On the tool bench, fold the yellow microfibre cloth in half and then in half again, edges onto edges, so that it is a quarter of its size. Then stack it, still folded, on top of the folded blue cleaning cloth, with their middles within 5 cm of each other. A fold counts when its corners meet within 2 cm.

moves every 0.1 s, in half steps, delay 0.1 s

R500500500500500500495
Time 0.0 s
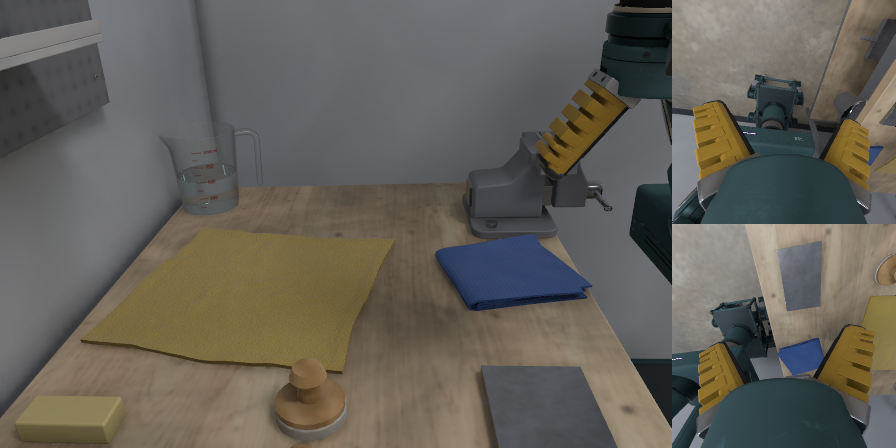C524 R557538354500600500400500510087e586461428 L652538323500600500400500510087e709463380

R488506505500506500500
R468516515500516500488
R450526523500526500500
R441532527500530500492
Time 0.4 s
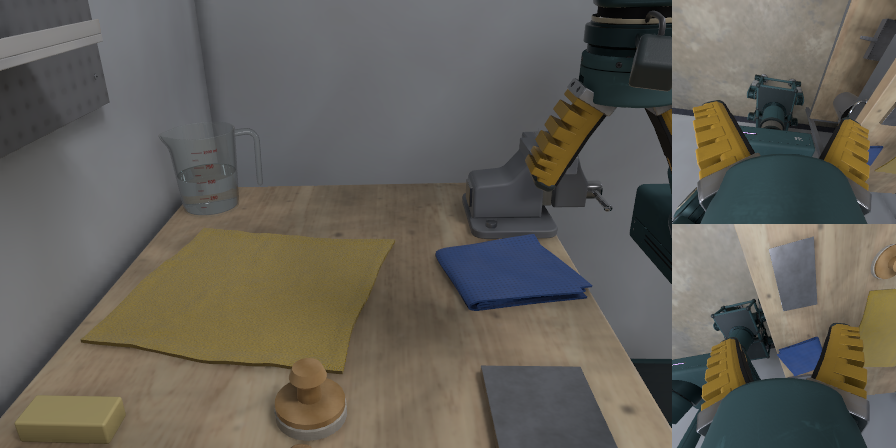C524 R552540356500600500402500518076e586461428 L652538323500600500400500510087e709463380

R436534529500532500500
R434536529500536500492
R435536531500534500500
R432536534500534500491
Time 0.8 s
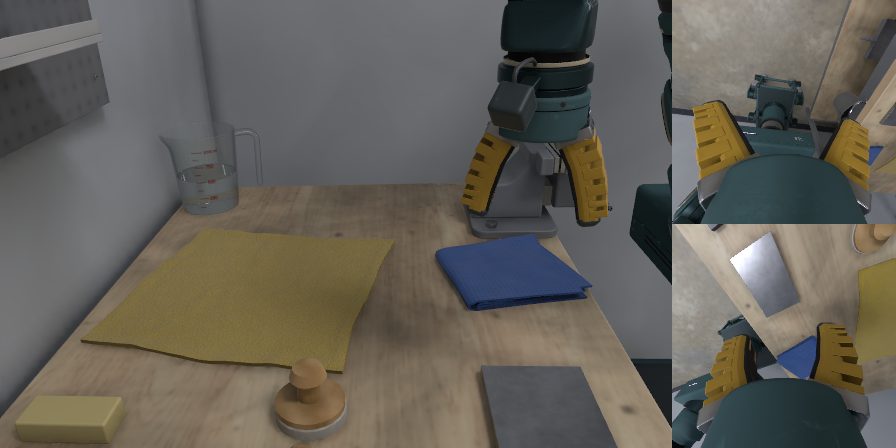C524 R538548363501600500409501542062e583462425 L652538323500600500400500510087e709463380

R434534529499534501500
R435534531500534503492
R432536531501534501500
R432536531500536500492
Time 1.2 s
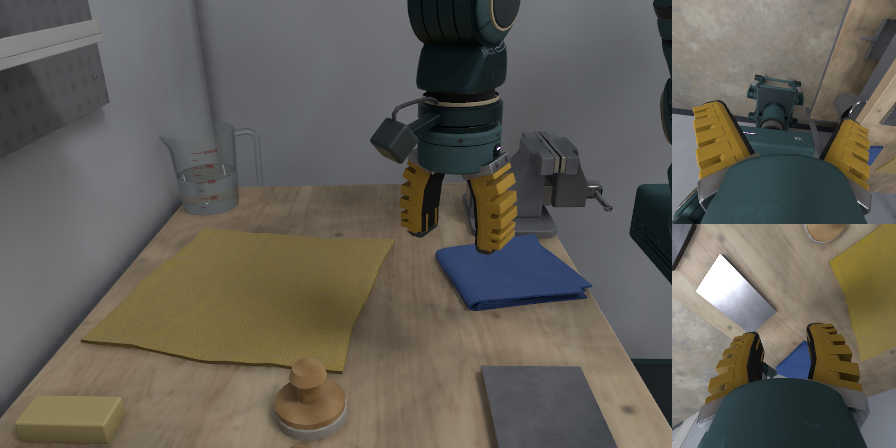C524 R524556370500600500423500564048e578465420 L652538323500600500400500510087e709463380

R436534529500534500500
R439532529499532501495
R449528524499526501500
R457522521501522501500
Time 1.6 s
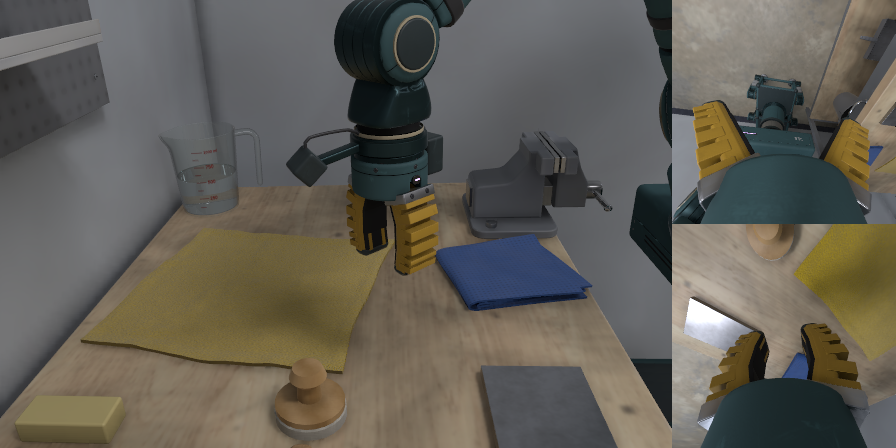C524 R510563376500600500442500581038e572469414 L652538323500600500400500510087e709463380

R472514513501514501500
hold
hold
R500500500500500500500
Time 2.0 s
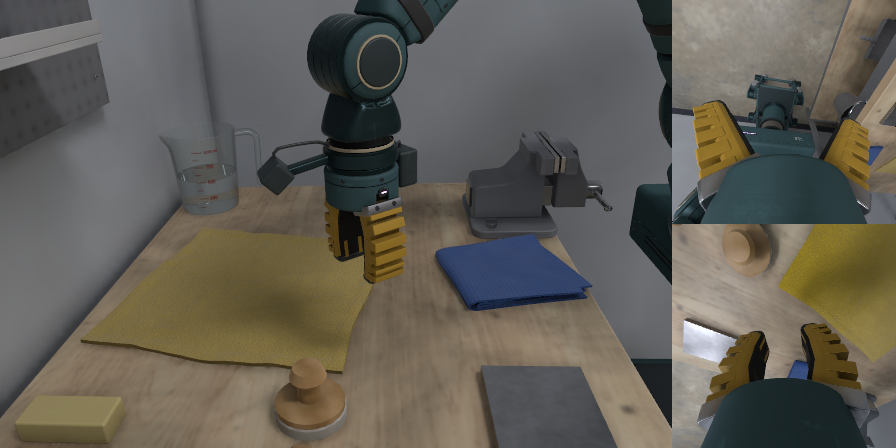C524 R505566378500600500449500586038e568472411 L652538323500600500400500510087e709463380

hold
R497504500
R486518498
R474536496501498501500
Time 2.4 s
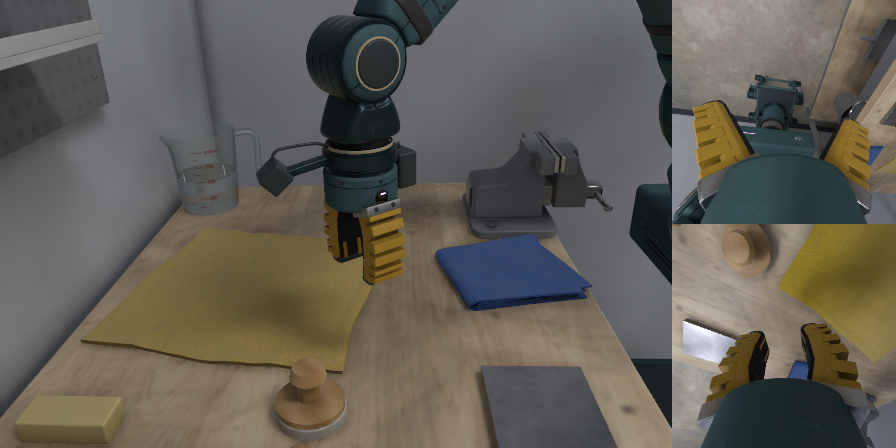C524 R504566378500600500449500586038e568472411 L652538323500600500400500510087e709463380

R466556493503496503500
R464564495504494504500
R473572497504494504500
R483570498503494503500
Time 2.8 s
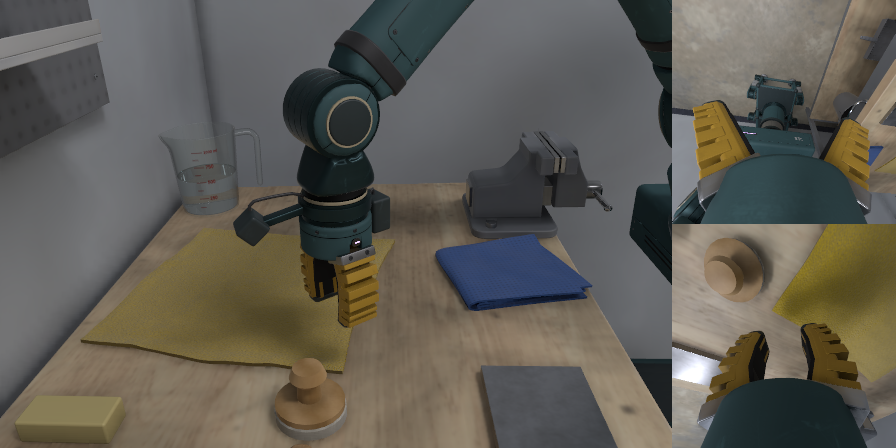C524 R497579377498600503446496584038e561480404 L652538323500600500400500510087e709463380

R490564499
R496550499
R500536500
R503526500
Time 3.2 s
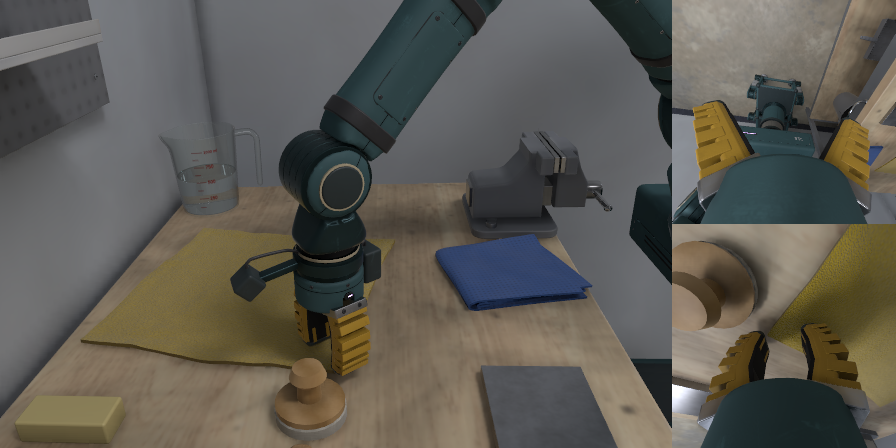C524 R495592377498600504445495583038e555487400 L652538323500600500400500510087e709463380

hold
R500502500
hold
R500502500
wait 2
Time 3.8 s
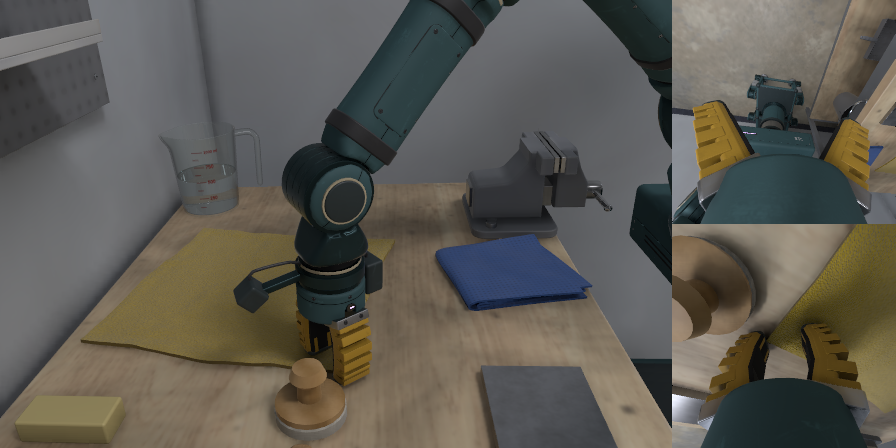C524 R495594377497600504445495583038e554489399 L652538323500600500400500510087e709463380

R500504500
R500506500
R500506500
R500506500500500500496
hold
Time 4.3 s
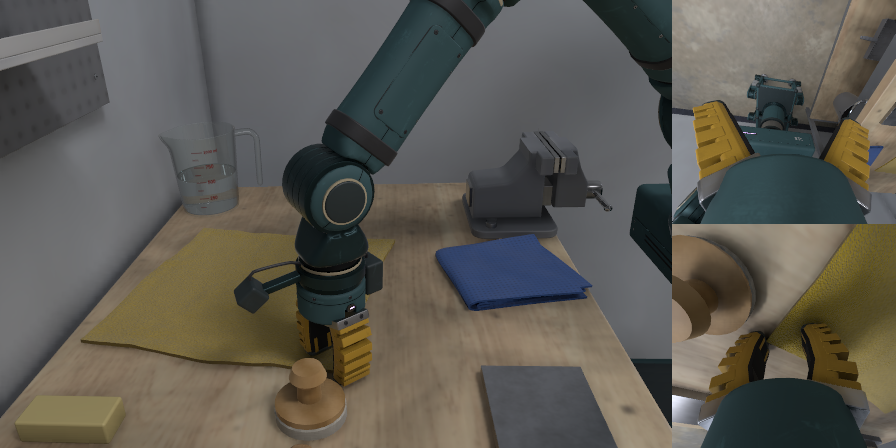C524 R495594377497600504445495583038e554489399 L652538323500600500400500510087e709463380

hold
hold
hold
hold
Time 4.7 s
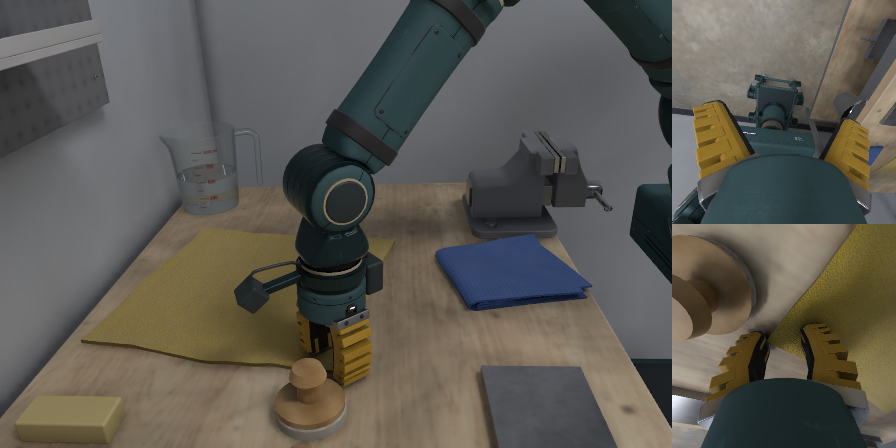C524 R495594377497600504445495583037e554489399 L652538323500600500400500510087e709463380

R499504501500500500490
R497504503500500500490
R496504504500500500490
R496502507500500500490
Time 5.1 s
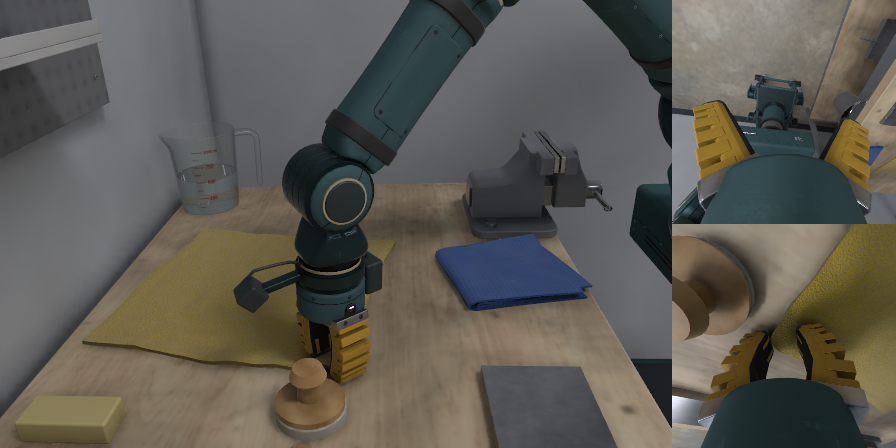C524 R495594377497600504445495583028e554489399 L652538323500600500400500510087e709463380

R495502509500500500490
R494502510500500500490
R495502509500500500494
R495502506500500500494
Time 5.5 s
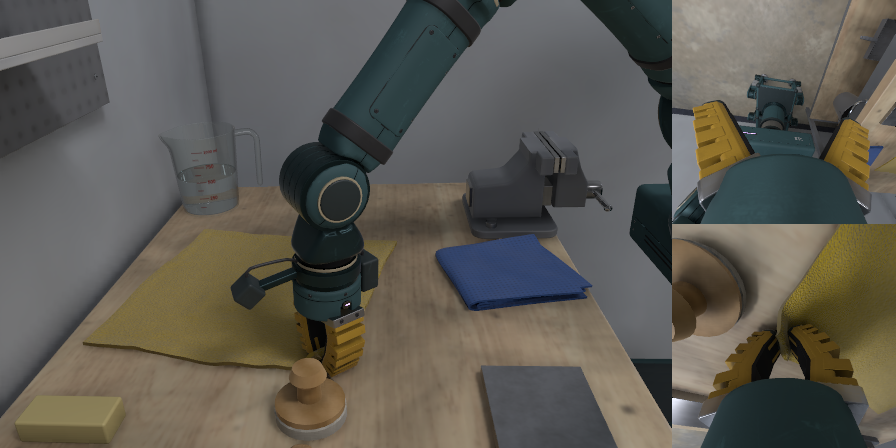C524 R494594379497600504445495583012e554489399 L652538323500600500400500510087e709463380

R497500503
R499496501
R500492500
R500490500500500500490
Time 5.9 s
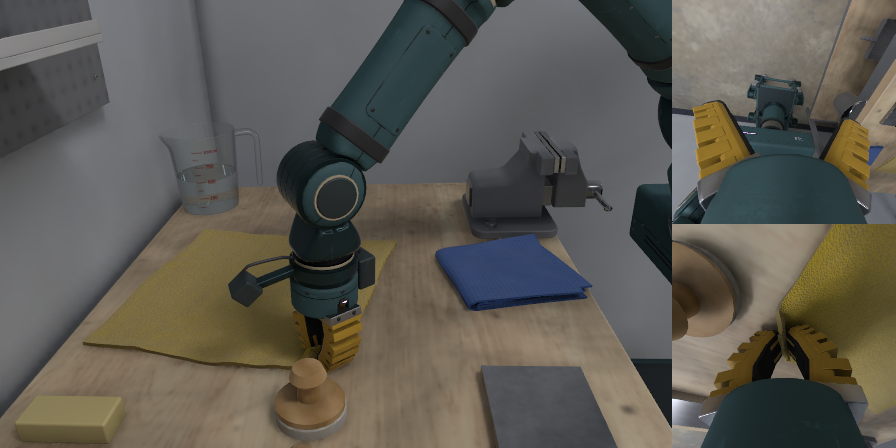C524 R493594380497600504445495583006e554489400 L652538323500600500400500510087e709463380

R500492500
hold
hold
hold
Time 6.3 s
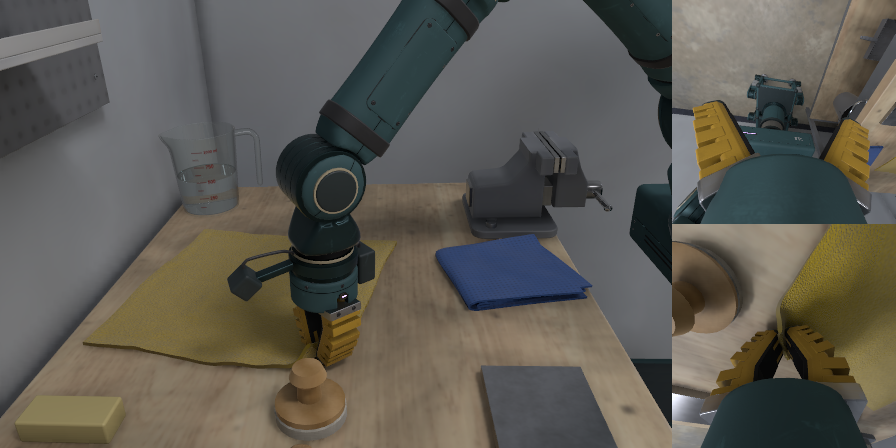C524 R493593380497600504445495583002e554488400 L652538323500600500400500510087e709463380

hold
R500478506497512497500
R502456513496524496500
R504446520494530497500
R506448524494532497500
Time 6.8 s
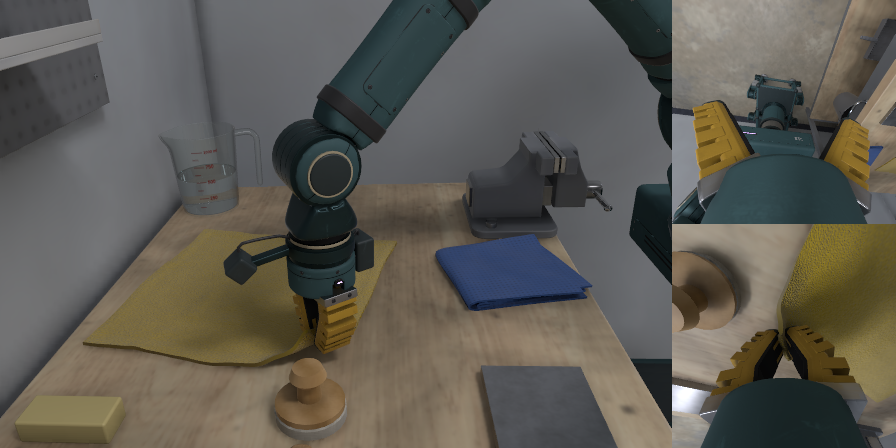C524 R493588381498600503452497588002e556486402 L652538323500600500400500510087e709463380

R504452528497534497500
R505456531499532499500
R505460534499532499500
R506462538500534500500
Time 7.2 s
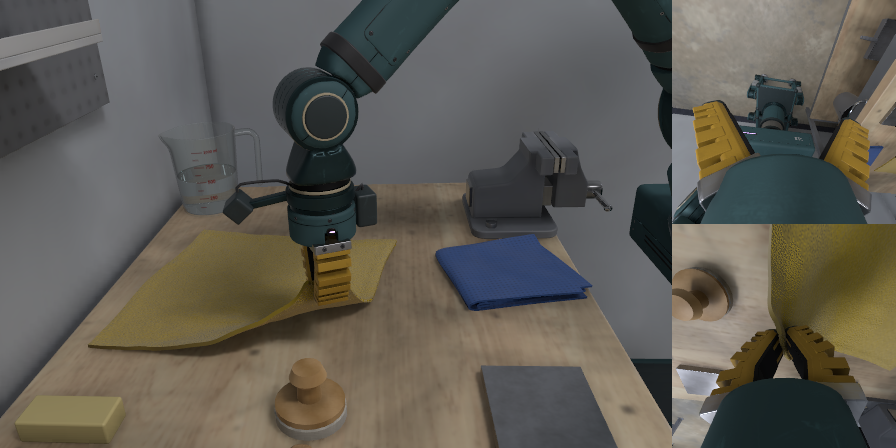C524 R494577387500600500475500597002e560479407 L652538323500600500400500510087e709463380

R507468541500534500500
R507474544500534500500
R505480545501534499500
R507484544501532499500
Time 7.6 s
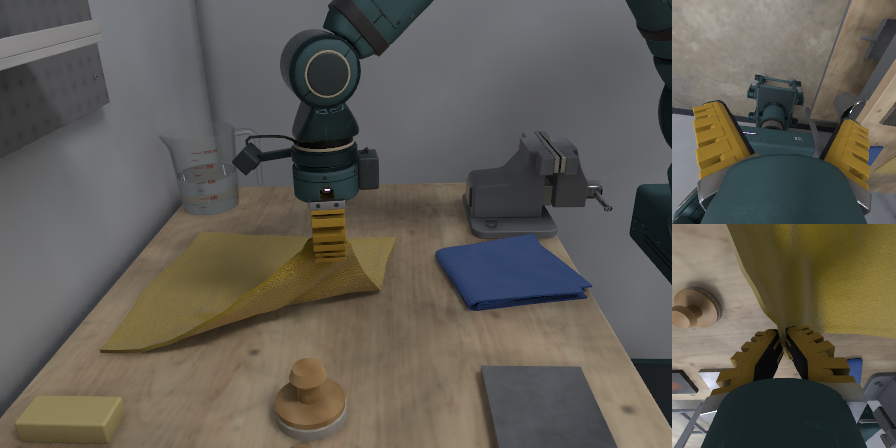C524 R496570396500600500502500600002e565474413 L652538323500600500400500510087e709463380

R508490545500532500500
R507490546500532500500
R509490551500534500500
R507492549500534500500
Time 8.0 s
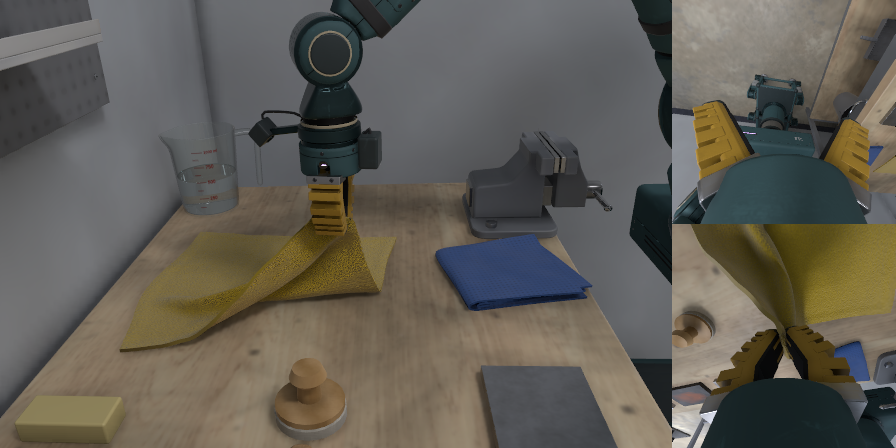C524 R497567406500600500526500596002e567472417 L652538323500600500400500510087e709463380

R507496546500530500500
R508498542501526499500
R504498525501516499500
R500500508500506500500
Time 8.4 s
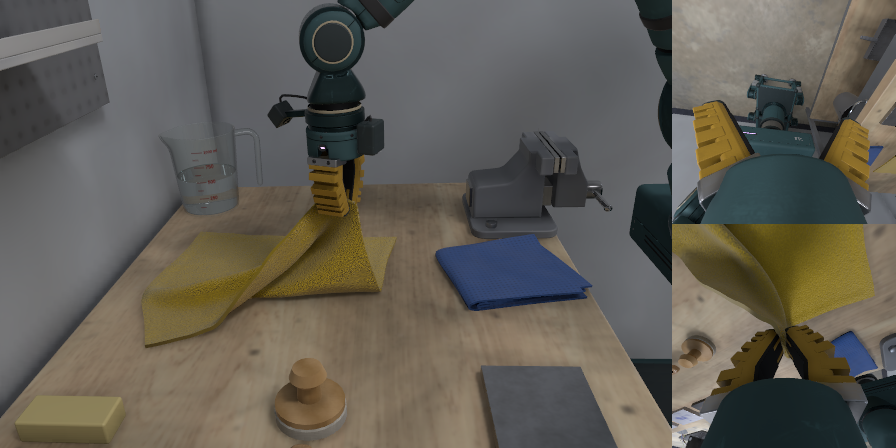C524 R499566417500600500548500588002e569470420 L652538323500600500400500510087e709463380

hold
hold
hold
hold
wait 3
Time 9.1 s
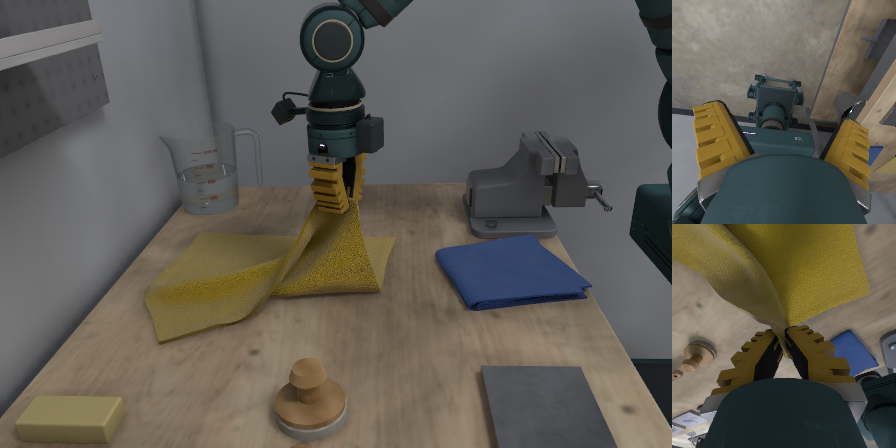C524 R499566418500600500550500586002e569470421 L652538323500600500400500510087e709463380

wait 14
R503500524496508504500
R506500548491516510500
R508500560488522513500
R508502563487524515500
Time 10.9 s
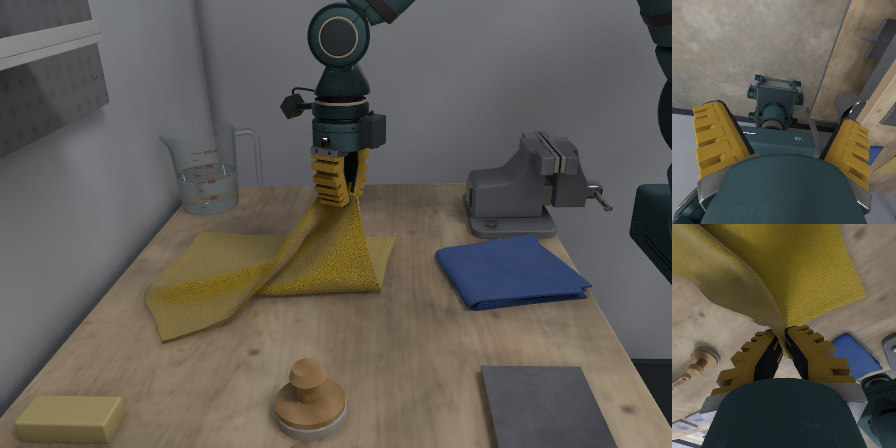C524 R500566424495600496557506582002e571469423 L652538323500600500400500510087e709463380

R508504563487526515500
R509506562484526515500
R513508557483522517500
R521514554481520518500
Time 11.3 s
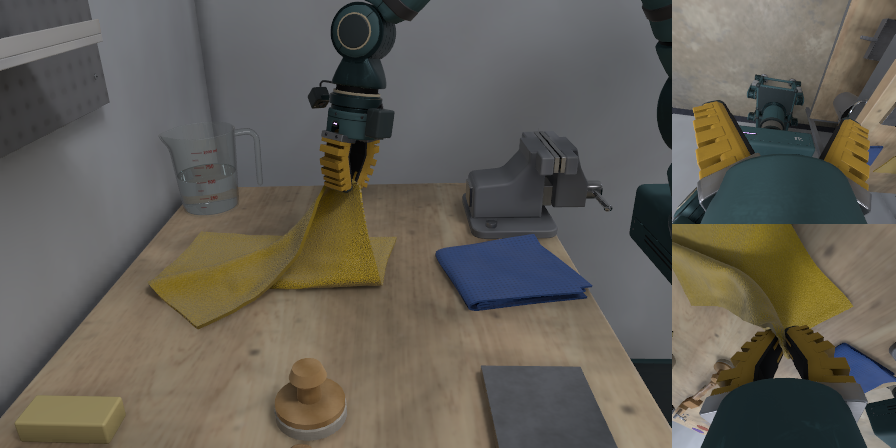C524 R502567438482597487570522568002e574466429 L652538323500600500400500510087e709463380

R535526548481520518500
R543538541480518520500
R539550535480512520500
R527558530483508519500e456526504
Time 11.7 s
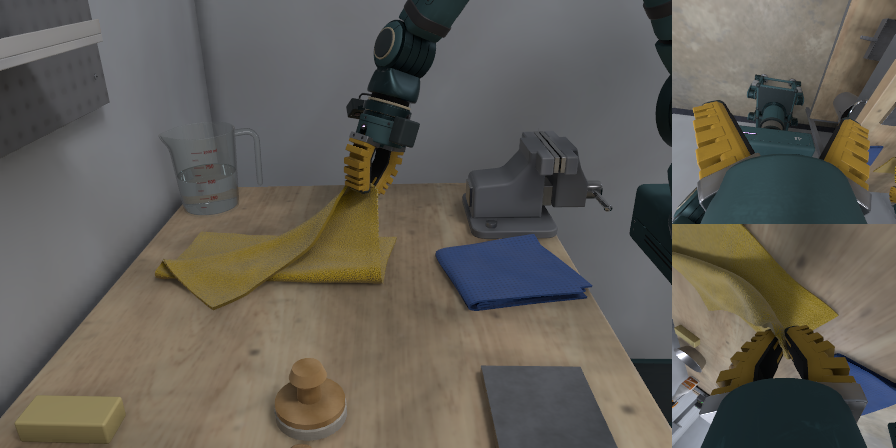C524 R510574448466591476574542553002e576466432 L652538323500600500400500510087e709463380

R516558525487504518500
R510554519491500516500
R505544510495500512500
R502534504496500507515
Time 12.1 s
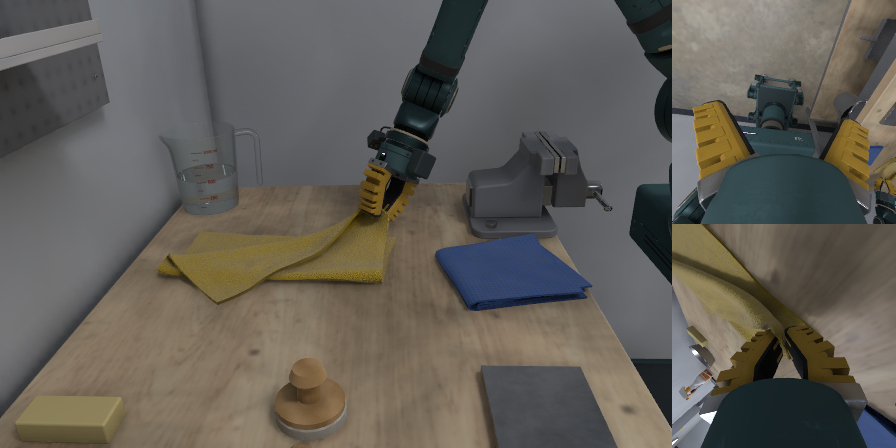C524 R513586453455584469569555547002e565473433 L652538323500600500400500510087e709463380

R500518503
R499504501499500501500
R500500500
hold
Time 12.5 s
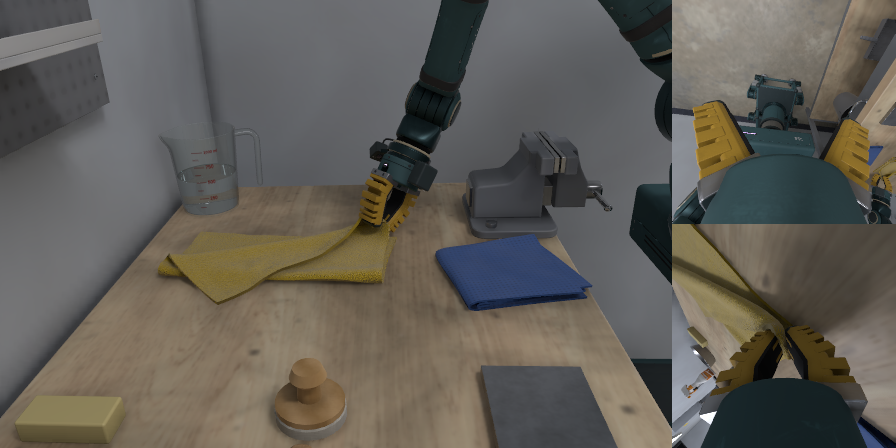C524 R513590453453582468568557546010e560477433 L652538323500600500400500510087e709463380

hold
R500500500500500500497
hold
hold
hold
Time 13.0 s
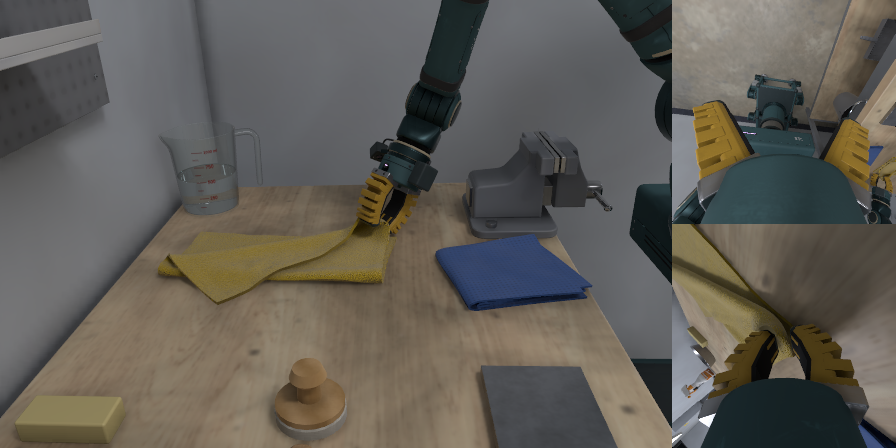C524 R513590453453582468568557546017e560477433 L652538323500600500400500510087e709463380

hold
hold
R500498500500500500516
R503494503
R509490505
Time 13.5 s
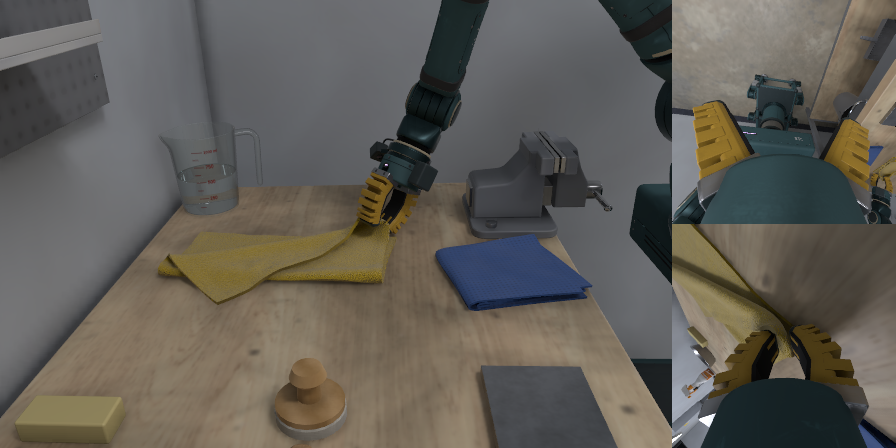C524 R513590453453582468568557546015e560477433 L652538323500600500400500510087e709463380

R509492505
hold
hold
hold
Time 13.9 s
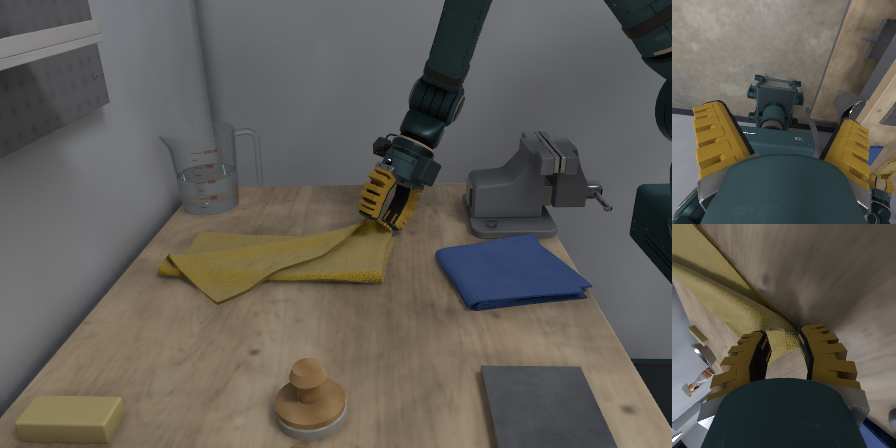C524 R515588454453582468568557546033e561476434 L652538323500600500400500510087e709463380

hold
hold
hold
R513482509
R527466518501500499500
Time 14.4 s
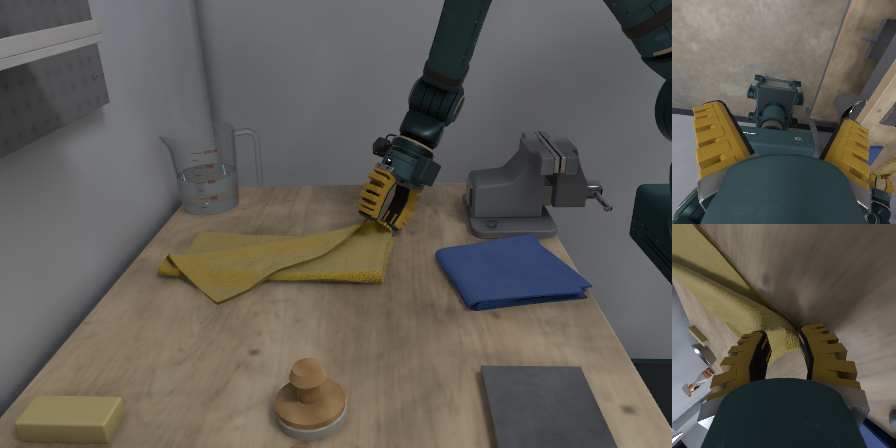C524 R515588454453582468568557546033e561476434 L652538323500600500400500510087e709463380

R524462516507496493500
R509468505512490487500
R490478491516486479500
R473486482521486476500
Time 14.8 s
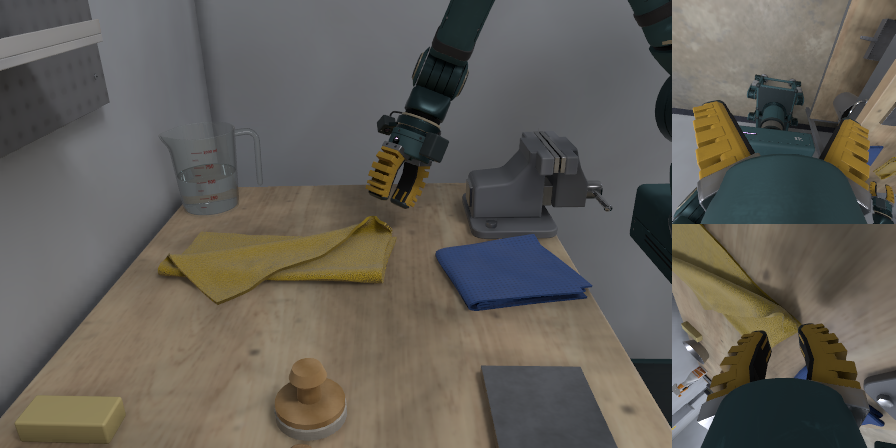C524 R519580457460587471569549553033e570469434 L652538323500600500400500510087e709463380

R462486474524486476500
R456490469521486476503
R451492467521486476500
R450494466524484476500
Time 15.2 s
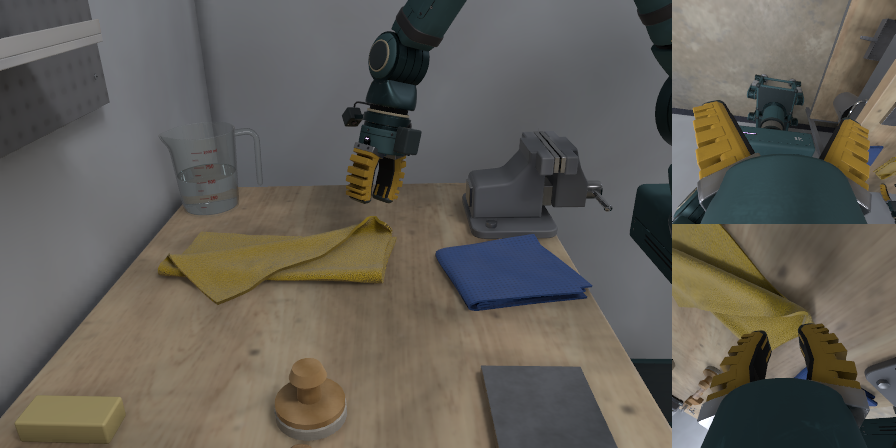C524 R510577451480596483569526567033e571468431 L652538323500600500400500510087e709463380

R453494466524484476500
R451496465521484476504
R439496457515482484500
R431498449508478494500
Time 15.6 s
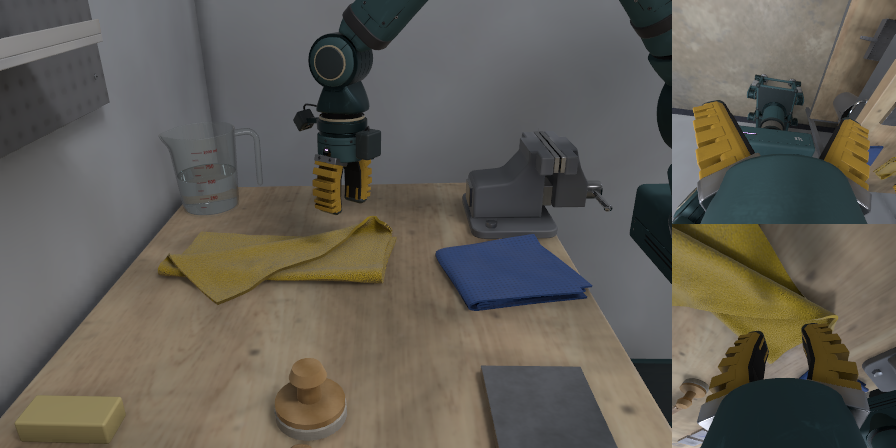C524 R499576443498600498563503578039e563474423 L652538323500600500400500510087e709463380

R423498442504472498500
R417496440500472500500
R414498440500472500500
R417500442500472500503
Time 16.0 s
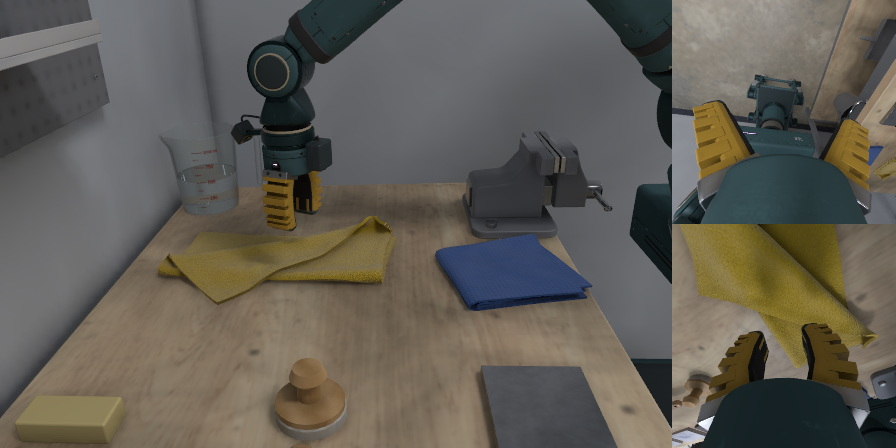C524 R481575430500600500546500589039e554483416 L652538323500600500400500510087e709463380

R426500445499474501500
R433498451499478501500
R447500461499482501500
R459500471500486500500
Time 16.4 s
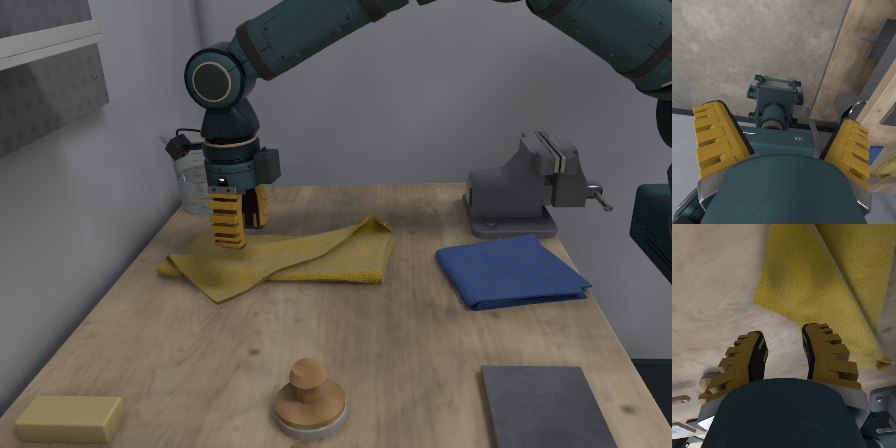C524 R465575419500600500529500596044e545495411 L652538323500600500400500510087e709463380

R478500486
R494500497
R500500500499500501500
hold
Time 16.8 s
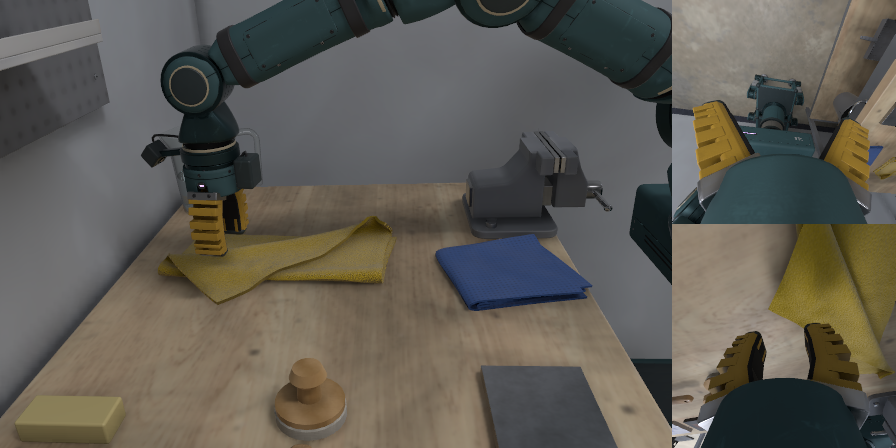C524 R461575416500600500524500597044e542501410 L652538323500600500400500510087e709463380

hold
hold
hold
R493518499506494500500
R486540498511488499500
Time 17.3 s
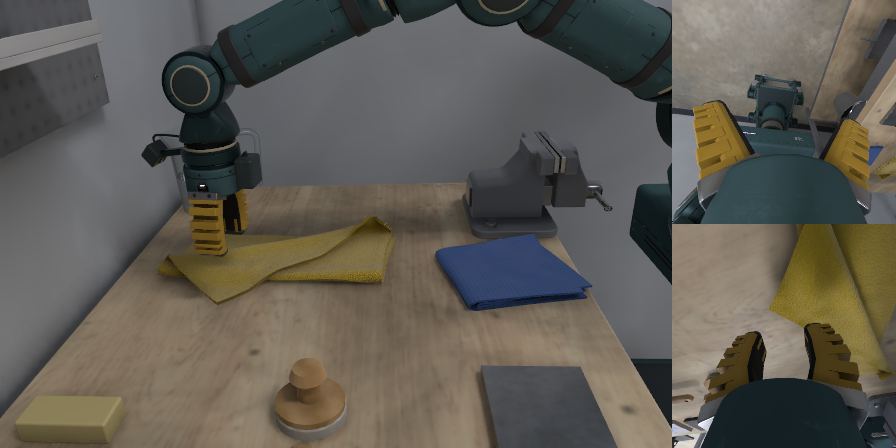C524 R461575416500600500524500597044e542501411 L652538323500600500400500510087e709463380

R484556497514484496500
R487562496517482496500
R493556499511488499500
R499546499
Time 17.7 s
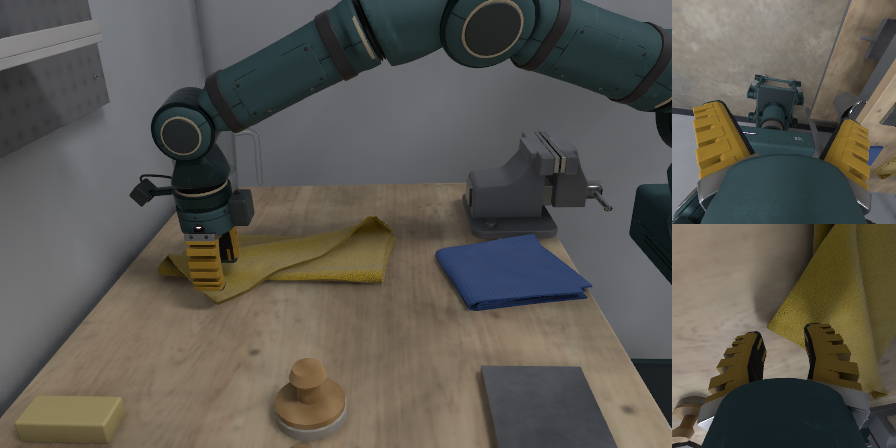C524 R458588415502599511512489599044e538511407 L652538323500600500400500510087e709463380

R500536500
R500524500500500500486
R499512501
R500506506500500500474
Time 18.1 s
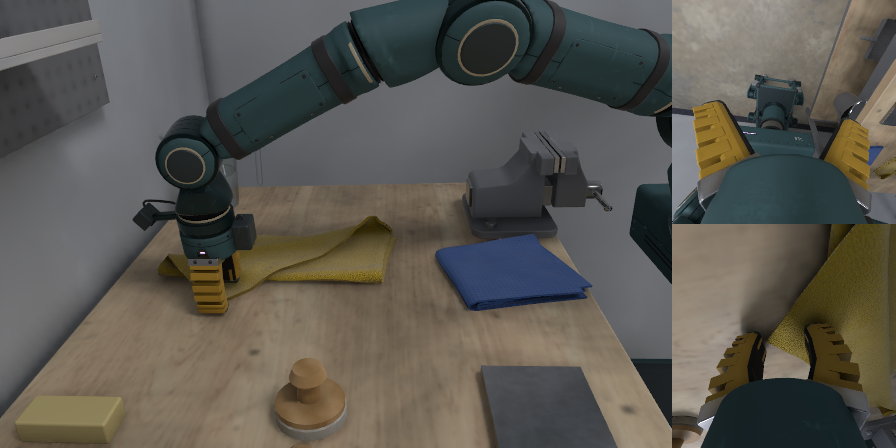C524 R458594415501599512511488599044e536515406 L652538323500600500400500510087e709463380

R501506511
R501504517501500499490
R501504520501500499490
R502502515501500501493
